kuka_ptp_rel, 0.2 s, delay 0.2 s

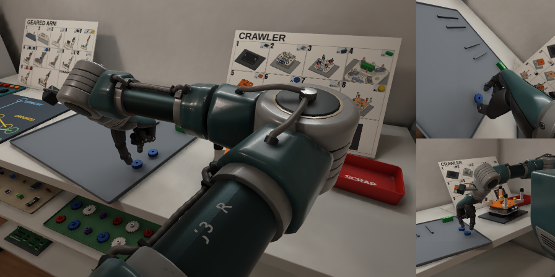R joints 95 0 -88 110 59 -85 84, 397 225 45, -1 0 -100, 89 46 0, 20, tips 15 23 124, 15 71 126, 6 44 67, -10 41 59, -21 39 54. Torso joints 555. Camera 171 -230 377, 62 59 -53, 68 -73 -1

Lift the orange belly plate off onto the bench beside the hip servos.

GRIP(19.8)
SET_ring({ring_x 0.0, ring_y -0.2, ring_z 1.4})
SET_little({little_x -0.4, little_y -0.1, little_z 1.6})
